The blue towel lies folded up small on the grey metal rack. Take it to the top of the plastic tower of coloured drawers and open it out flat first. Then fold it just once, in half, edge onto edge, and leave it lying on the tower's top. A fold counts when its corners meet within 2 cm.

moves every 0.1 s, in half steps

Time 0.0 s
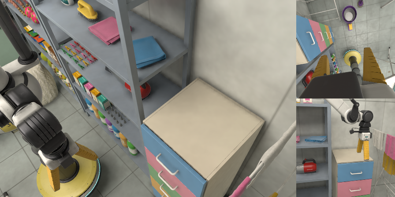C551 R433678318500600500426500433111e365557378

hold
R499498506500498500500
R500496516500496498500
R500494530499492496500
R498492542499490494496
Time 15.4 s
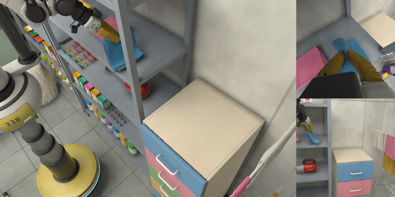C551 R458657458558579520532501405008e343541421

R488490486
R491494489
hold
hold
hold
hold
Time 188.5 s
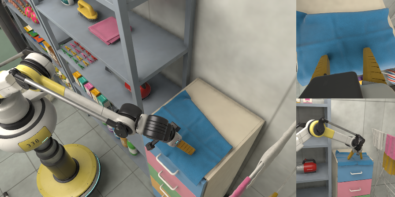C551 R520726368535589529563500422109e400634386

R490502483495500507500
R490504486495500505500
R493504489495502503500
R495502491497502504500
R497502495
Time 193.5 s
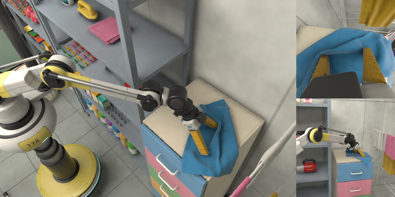C551 R551726367553581474456500410109e411649401

hold
hold
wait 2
R500504500500498500500
R498504502500496500500
R498504502500494502500
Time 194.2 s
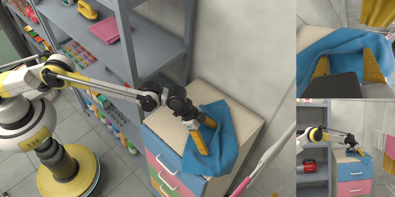C551 R551726367553581475458500409109e410648401

R496504501500492502500
R494504503500490502500
R492504503500488502500
R490504503502484502500
R489504505502482502500
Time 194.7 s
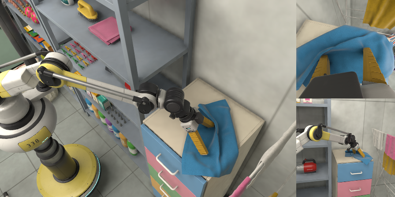C551 R549726368554582482468500405109e409645400

R487504504499484504500
R489504505499484504500
R489504505501482504500
R488504502502482502500
R488504502500482502500
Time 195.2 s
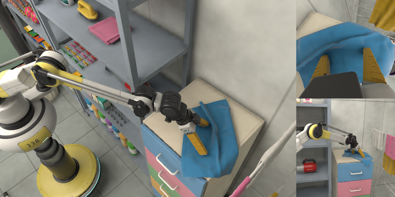C551 R545726369555583490483500402109e407641398

R487502504499484504500
R489504505499484504500
R488504502500482502500
R488502502500482502500
R488504502499482504500
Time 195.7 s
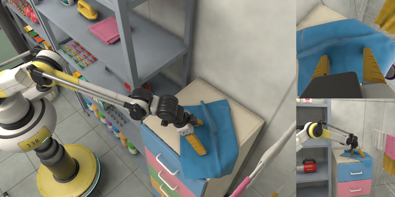C551 R542726370554584498498499400109e405639396

R488504502499484504500
R488504500499484504500
R488504500500482502500
R488504500500482502500
R488502500499482504500
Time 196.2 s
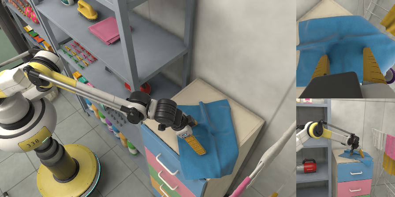C551 R539726370551586506513500401109e404638394

R488504500497482504500
R488504498498482502500
R486502498500484502500
R488504498500484502500
R488504500497482504500
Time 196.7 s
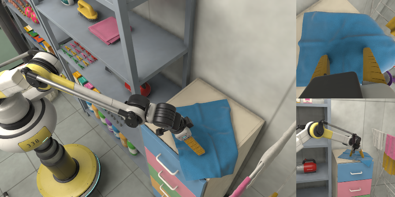C551 R535726370548587513528499404109e404637391

R486502502497482504500
R488504500500482502500
R488504500500482502500
R488502500498482502500
R490504503497484504500
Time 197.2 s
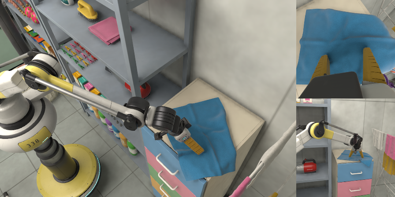C551 R532726371543588519542499409109e403638390

R490504503499484504500
R490504503500482502500
R490502503498482502500
R489502505498482502500
R489504505498482502500
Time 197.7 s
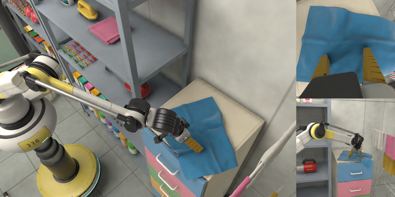C551 R529726371538589525556499417109e404639389

R489504505498484502500
R491504505497484504500
R491504505498484502500
R493504505498486502500
R494502503498488502500
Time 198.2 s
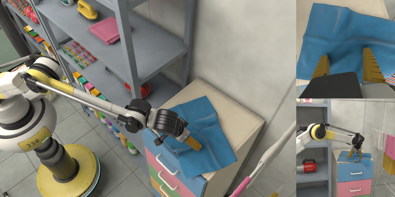C551 R527726373533590528566500425109e404640388

R495504503500490502500
R496504501500494500500
R498502502500496500500
hold
hold
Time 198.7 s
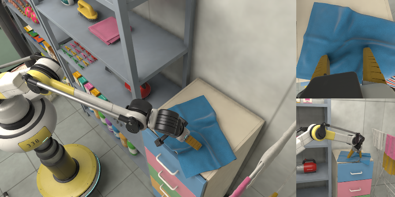C551 R526726373531591529569500428109e404641388

hold
R500504500
R500504500500504500500
R500504500500510500500
R500504500500516500500
